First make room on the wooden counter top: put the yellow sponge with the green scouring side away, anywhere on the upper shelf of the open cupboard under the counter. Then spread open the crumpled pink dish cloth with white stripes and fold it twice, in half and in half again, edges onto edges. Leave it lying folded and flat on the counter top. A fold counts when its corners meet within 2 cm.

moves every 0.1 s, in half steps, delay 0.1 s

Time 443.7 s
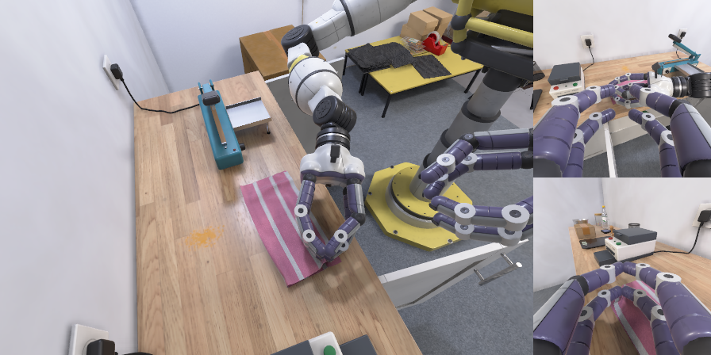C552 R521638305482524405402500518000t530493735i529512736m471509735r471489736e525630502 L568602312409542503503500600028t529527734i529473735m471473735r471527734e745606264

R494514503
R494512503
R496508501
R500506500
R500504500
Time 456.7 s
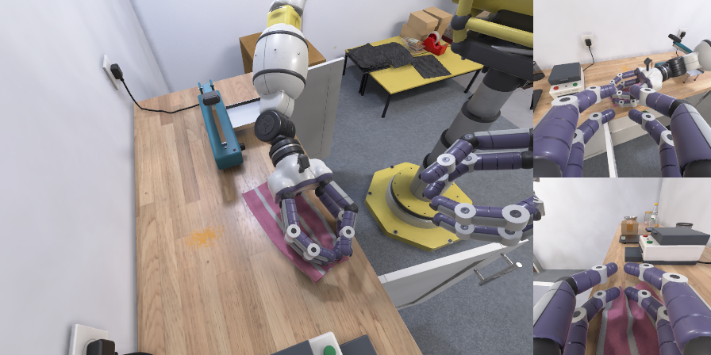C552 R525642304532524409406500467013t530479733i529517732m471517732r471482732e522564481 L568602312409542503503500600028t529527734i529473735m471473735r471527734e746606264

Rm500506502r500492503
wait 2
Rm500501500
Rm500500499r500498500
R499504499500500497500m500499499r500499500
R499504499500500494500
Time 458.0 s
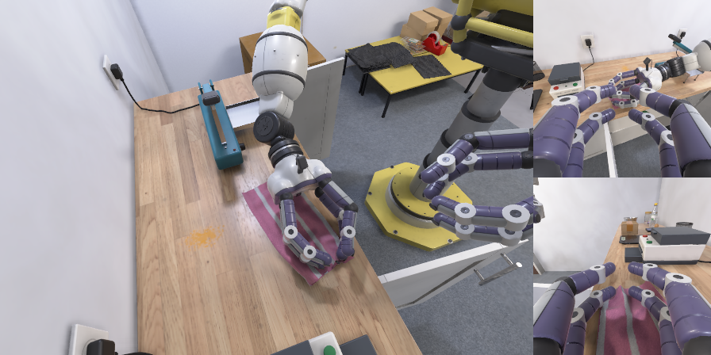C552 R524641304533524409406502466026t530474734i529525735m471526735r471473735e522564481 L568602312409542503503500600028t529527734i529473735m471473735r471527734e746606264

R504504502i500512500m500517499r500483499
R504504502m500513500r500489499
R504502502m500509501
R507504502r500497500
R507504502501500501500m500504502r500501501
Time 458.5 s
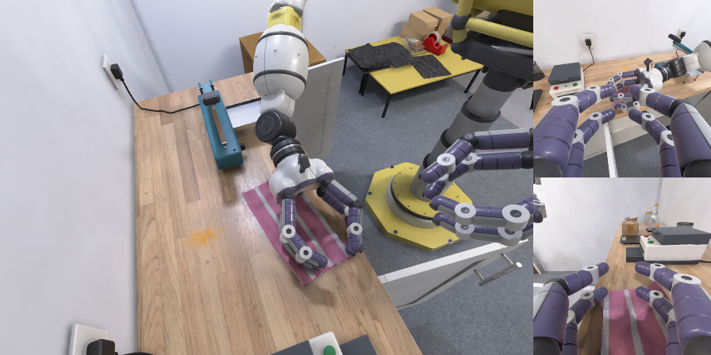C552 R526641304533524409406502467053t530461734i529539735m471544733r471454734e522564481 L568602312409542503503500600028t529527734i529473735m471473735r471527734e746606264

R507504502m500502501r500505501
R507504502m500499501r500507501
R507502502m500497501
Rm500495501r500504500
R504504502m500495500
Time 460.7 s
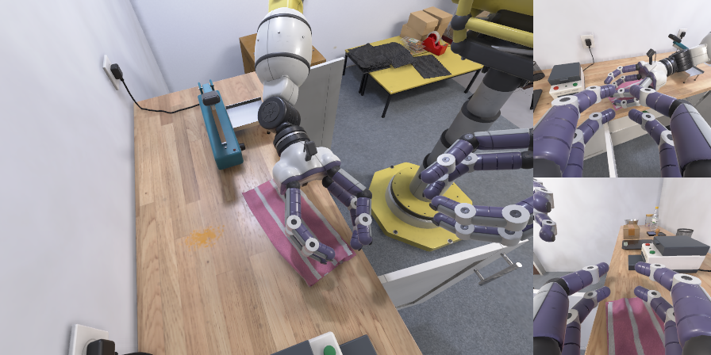C552 R528632305533524409406502467053t530461734i529539735m471539735r471460735e522556483 L568602312409542503503500600028t529527734i529473735m471473735r471527734e746606264

R497496508507518499500
R498492516510528499500t500504500i500495500m500495500r500505500
R498492518513532499500i500496499m500496499r500504499
R498494521516532499500t500508498i500487496m500487496r500513496
R499496520514530498500t500502500i500496499m500496499r500505499e473598564
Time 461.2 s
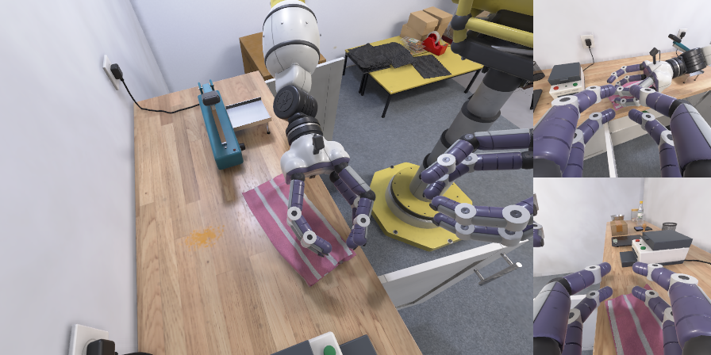C552 R526631307516531406401504485043t530465734i529534734m471534734r471466735e519558494 L568602312409542503503500600028t529527734i529473735m471473735r471527734e746606264

R497494520513530499500t500499501i500502501m500503501r500498501e479616547
R491492520513532499500t500497501
R490488518513534499500
R492490515511534498500m500501501
R491494514513534496500
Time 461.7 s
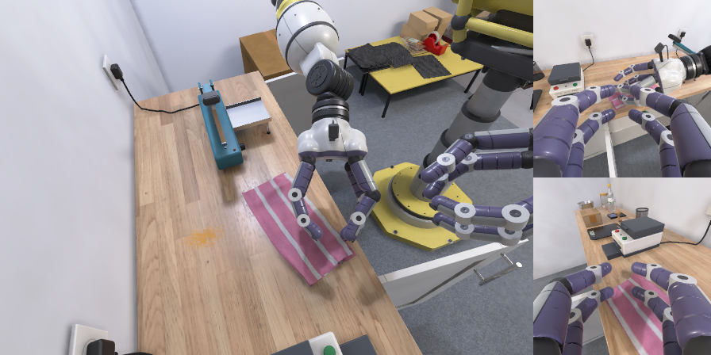C552 R524630313489545411401505514040t530467734i529532734m471533734r471468734e515578503 L568602312409542503503500600028t529527734i529473735m471473735r471527734e745606264

R490496512517532495500
R493496510520532492500
R491496511522530491500
R488500511523528489500
R486498511524528488500
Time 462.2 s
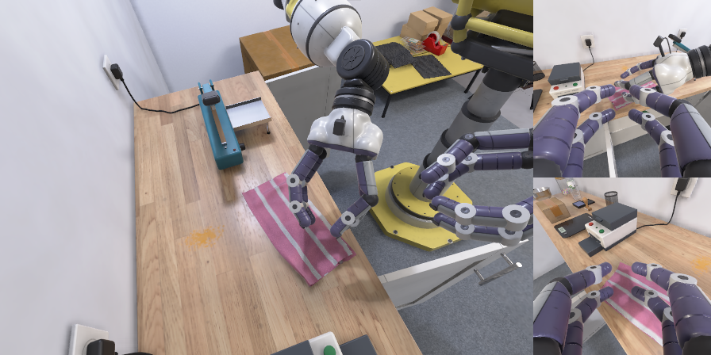C552 R520629317469559425410506543040t530467734i529532734m471533735r471468734e517574494 L568602312409542503503500600028t529527734i529473735m471473735r471527734e746606264

R487500510527526485500
R486500508527524482500
R483502508526524481500
R480502508526522481500
R481504507526520478500
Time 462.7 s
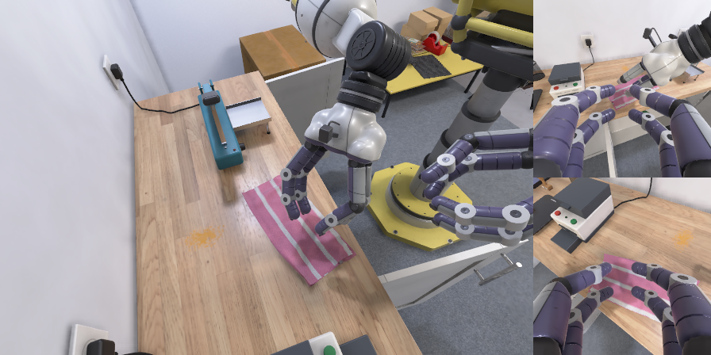C552 R516630322464578448423507563040t530467734i529532734m471533735r471468734e522565481 L568602312409542503503500600028t529527734i529473735m471473735r471527734e745606264

R480504505525518477500
R479504504525518477500
R477504505525518477500
R479504504525518477500
R479508506523516478500
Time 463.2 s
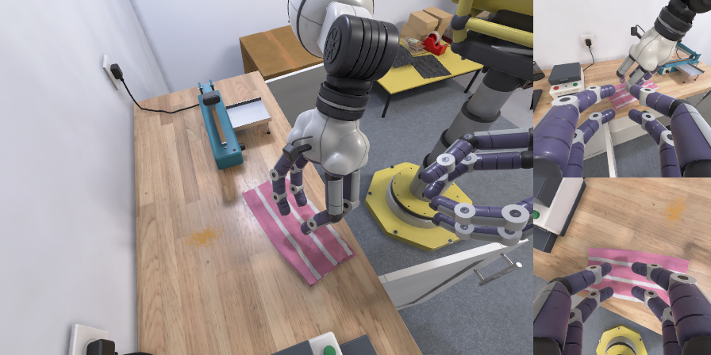C552 R511632325478594473436507576040t530467734i529532734m471533735r471468734e529563466 L568602312409542503503500600028t529527734i529473735m471473735r471527734e745606264

R480508505523516481500
R477506505523516481500
R481506504520514484500
R486506502514512489500
R490504501510508496500
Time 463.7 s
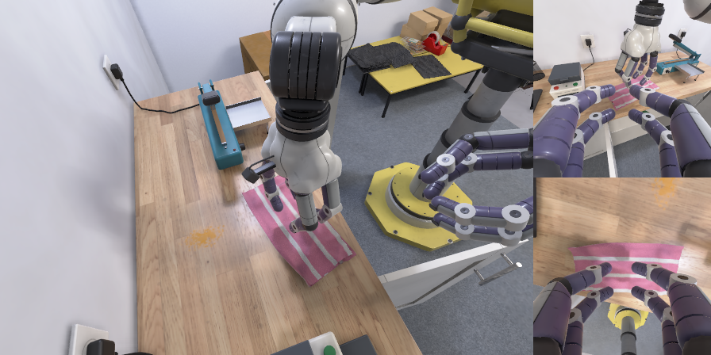C552 R507634329498600495447503585040t530467734i529532734m471533735r471468734e543564445 L568602312409542503503500600028t529527734i529473735m471473735r471527734e745606264

hold
R497502497503502506500
hold
hold
R499510499
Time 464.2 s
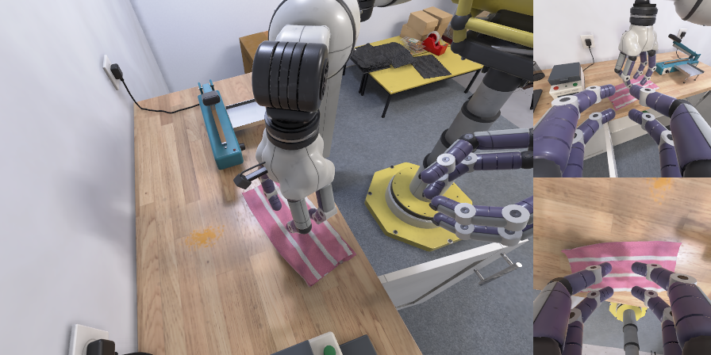C552 R506635329501600500451501587040t530467734i529532734m471533735r471468734e549564438 L568602312409542503503500600028t529527734i529473735m471473735r471527734e746606264

R499526499
R499538499
R497542497
R499536499
R500534497
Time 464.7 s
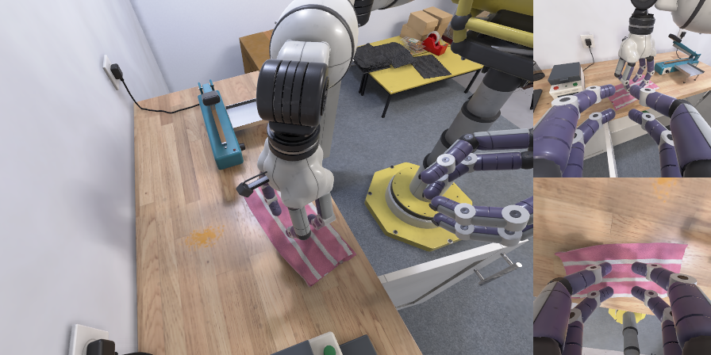C552 R506642329500600500451500587040t530467734i529532734m471533735r471468734e548568438 L568602312409542503503500600028t529527734i529473735m471473735r471527734e746606264

R499528499
hold
R500504500
hold
Rm500499500
Rt500504500i500496500m500495500r500504500
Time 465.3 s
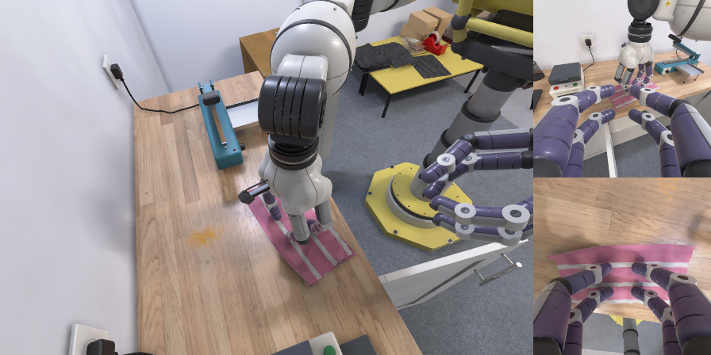C552 R506646329500600500451500587040t530467734i529532734m471532734r471468734e548570438 L568602312409542503503500600028t529527734i529473735m471473735r471527734e746606264

hold
Rt500504500m500496500r500504500
Rt500504500i500496500m500496500r500504500
Rt500504500m500496500r500504500
Rt500504501i500496501m500496501r500504501
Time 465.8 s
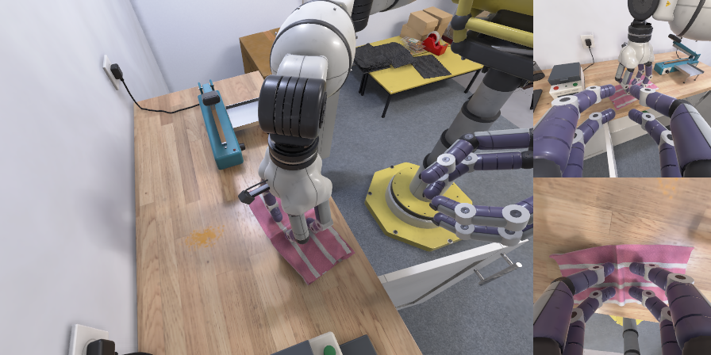C552 R506647329500600500451500587029t530473734i529527734m471526734r471473734e548570439 L568602312409542503503500600028t529527734i529473735m471473735r471527734e746606264

Rt500504501i500497501m500496501r500504501
Rt500504500i500496500m500496500r500504500
Rt500506500i500495500m500495500r500505500
Rt500506500i500495500m500495500r500505500
Rt500505500i500495500m500495500r500505500
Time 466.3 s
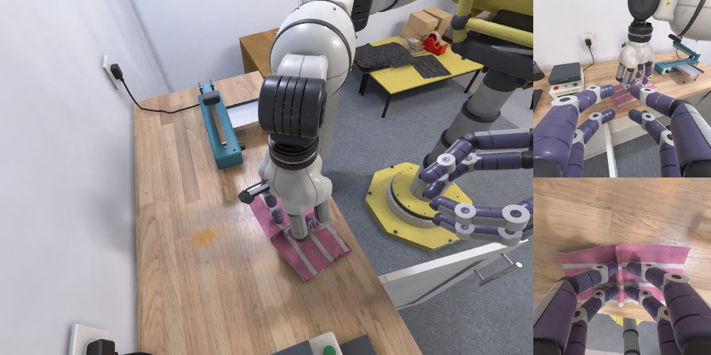C552 R506646328500600500451500587015t530480735i529521734m471520734r471480734e548570439 L568602312409542503503500600028t529527734i529473735m471473735r471527734e746606264

Rt500505500i500495500m500495500r500505500
Rt500505500i500495500m500495500r500505500
Rt500505500i500495500m500495500r500505500
Rt500505500i500495500m500495500r500505500
Rt500506500i500495500m500494500r500506500
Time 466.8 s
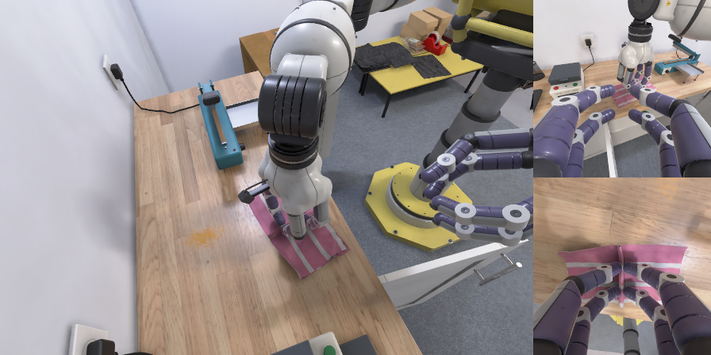C552 R506646328500600499451501587001t530488735i529514735m471514735r471485735e547570439 L568602312409542503503500600028t529527734i529473735m471473735r471527734e746606264

Rt500506499i500494499m500494499r500501499
Rt500509496i500488495m500489495r500512495
Rt500520490i500472487m500473487r500528487
Rt500530484i500459477m500461478r500541478
Rt500532483i500456475m500458476r500544476
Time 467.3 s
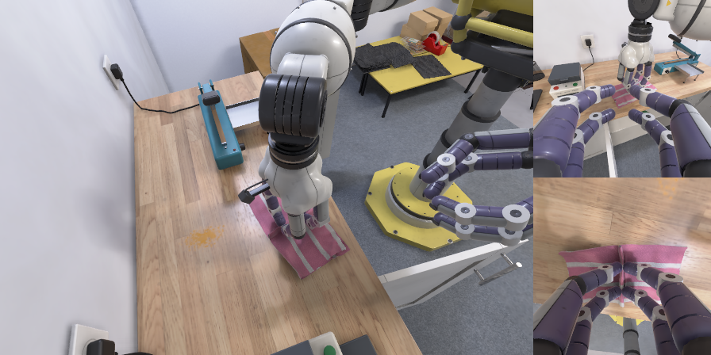C552 R506646328500600499451501587000t530489736i529514735m471511735r471487735e547570439 L568602312409542503503500600028t529527734i529473735m471473735r471527734e746606264

Ri500456476r500543476
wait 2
R503484497499502499500
R504458493494504497500
R509436489490504495500
R512430486489504494500
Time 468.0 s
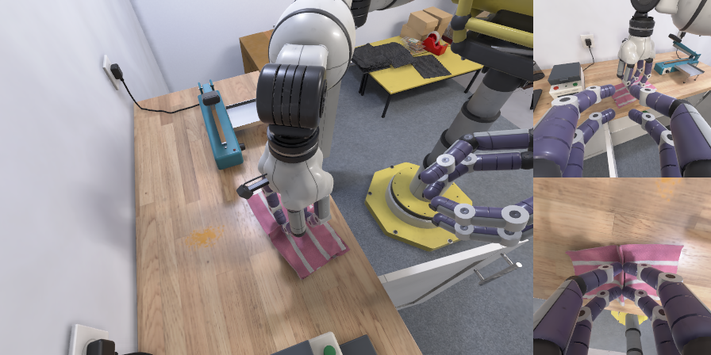C552 R506641327501600497452504588000t530489736i529514735m471511735r471487735e547568440 L568602312409542503503500600028t529527734i529473735m471473735r471527734e745606264

R512432481489506494500
R514436474487506493500
R518440467485506492500
R518442464485508492500
R520442462485508492500
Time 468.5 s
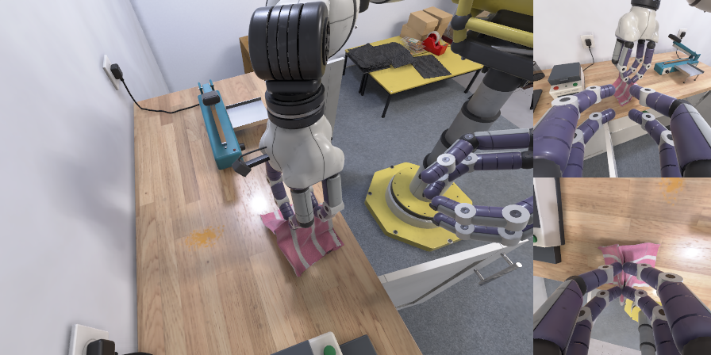C552 R511623320507599485458517589000t530489736i529514735m471511735r471487735e547561441 L568602312409542503503500600028t529527734i529473735m471473735r471527734e746606264

R521446461485508492500
R519452465486508494500
R514460474489506497500
R508476482
R502492493496500498500
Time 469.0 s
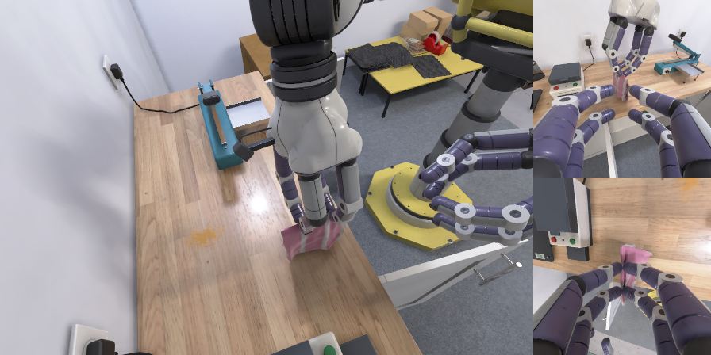C552 R515610311510596474465528589000t530489736i529514735m471511735r471487735e549556440 L568602312409542503503500600028t529527734i529473735m471473735r471527734e746606264

hold
hold
hold
hold
hold
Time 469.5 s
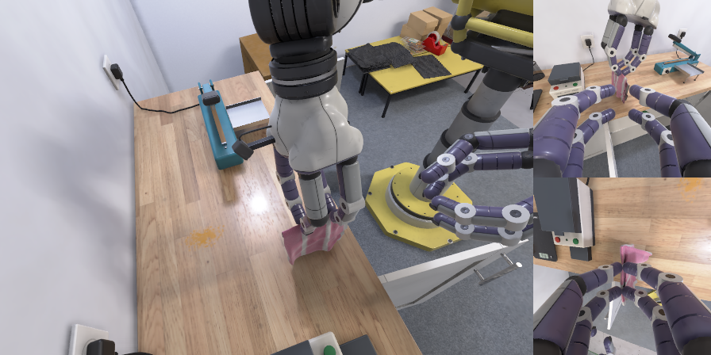C552 R516610310511596473465529589000t530489736i529514735m471511735r471487735e549556440 L568602312409542503503500600028t529527734i529473735m471473735r471527734e745606264

hold
hold
R495508518500502500500
R490516534
R484520548500502500500
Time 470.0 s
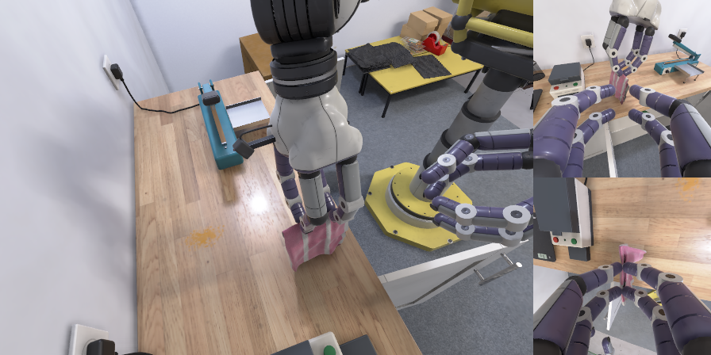C552 R515611313510596473465529589000t530489736i529514735m471511735r471487735e547557442 L568602312409542503503500600028t529527734i529473735m471473735r471527734e745606264

R483518549500502497500
R484518550500502497500
R481520553503502497500
R481522556504502499500
R483522555
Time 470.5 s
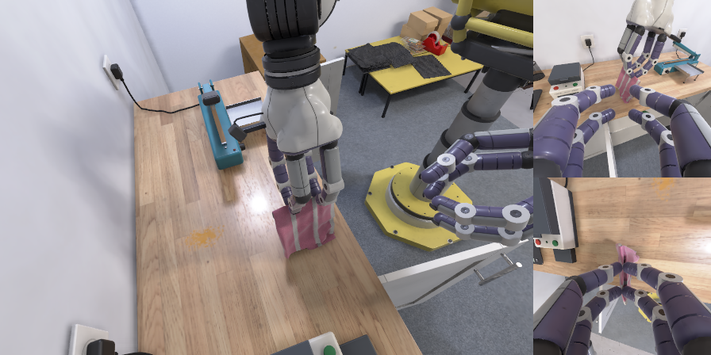C552 R511616326508596473467528590000t530489736i529514735m471511735r471487735e534561458 L568602312409542503503500600028t529527734i529473735m471473735r471527734e746606264

R483526555504500499500
R481528553506500497500
R483532549507500499500
R484534548507500499500
R486536546
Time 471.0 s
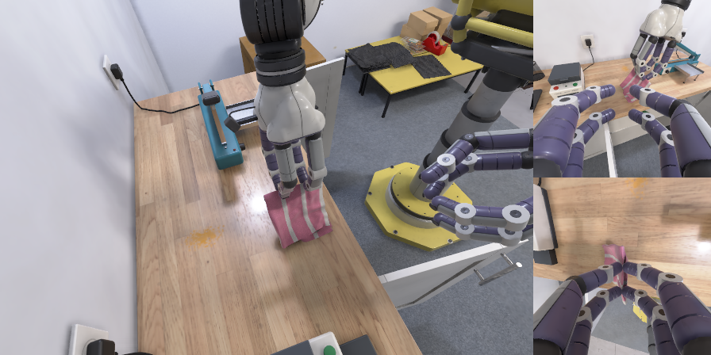C552 R506624340507597476467524591000t529489736i529514735m471511735r471487735e526564472 L568602312409542503503500600028t529527734i529473735m471473735r471527734e746606264

R485534545506500500500
R485536545506500500500
R486534543506500500500e486508529
R486536543507498499500e489508527
R485534542508500500500e492506527
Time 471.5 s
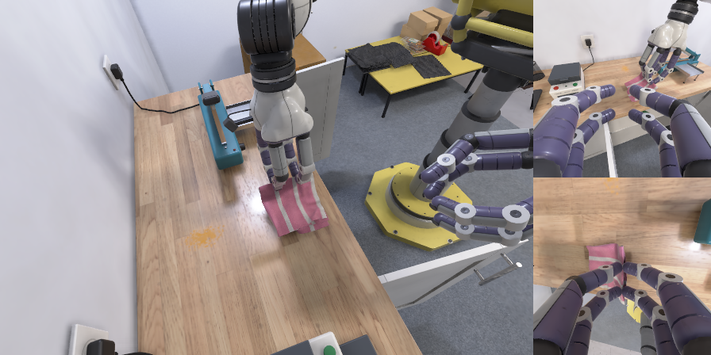C552 R502633352506598480467520592000t529489736i529514735m471511735r471487735e521568482 L568602312409542503503500600028t529527734i529473735m471473735r471527734e746606264

R488536539507500502500
R488534536507500502500
R489528532506500500500
R491524531506500500500
R489520529506500500500
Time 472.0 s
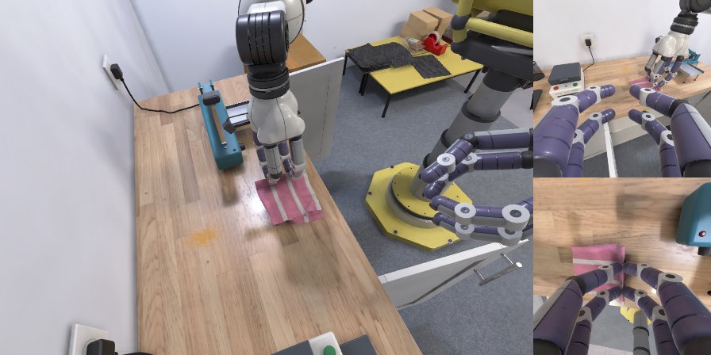C552 R499642362505599485467515593000t529489736i529514735m471511735r471487735e518571489 L568602312409542503503500600028t529527734i529473735m471473735r471527734e746606264

R492514527506500500500
R495508515
hold
R500500500
hold
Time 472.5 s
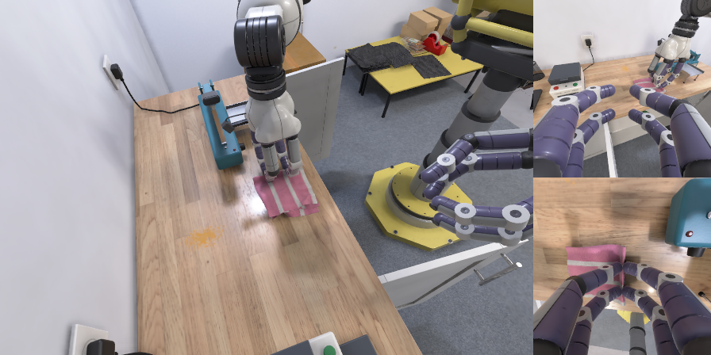C552 R497645366504599488467513593000t529489736i529514735m471511735r471487735e517572492 L568602312409542503503500600028t529527734i529473735m471473735r471527734e746606264

hold
L487516515500500503500
L474534530500498506500
L463554546500498508500
L459560553501498510500e460562521
